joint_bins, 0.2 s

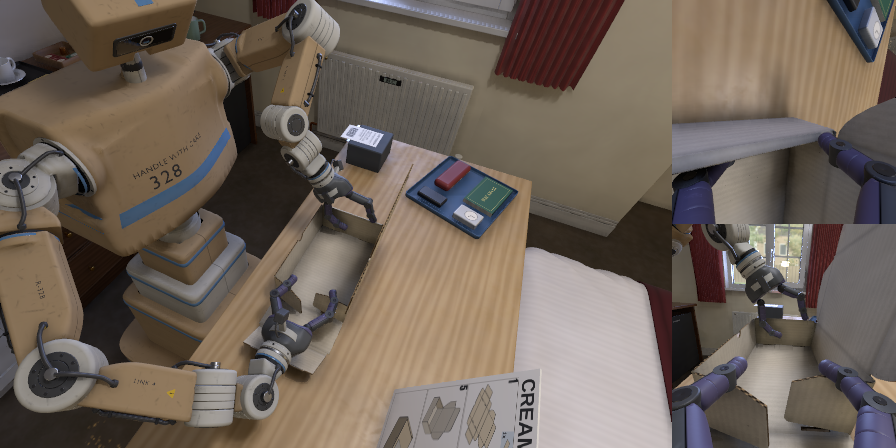R joints 66 39 -76 69 -29 58 135, 467 -100 78, -4 100 -5, 100 4 1, 71, tips 0 -45 145, 0 43 147. L joints 127 -4 -125 109 -65 -9 29, 475 128 66, 57 15 -80, 79 14 59, 66, tips 0 42 146, 0 -40 147. Torso joints 380. Base. Camera 644 -485 736, -23 64 -73, 91 41 7

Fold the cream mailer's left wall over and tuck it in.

128 128 128 128 128 128 128 153 128 128 128 128 128 128 127 128 127 128 129 126 125 137 128 128 128 128 128 128 128 128 128 128
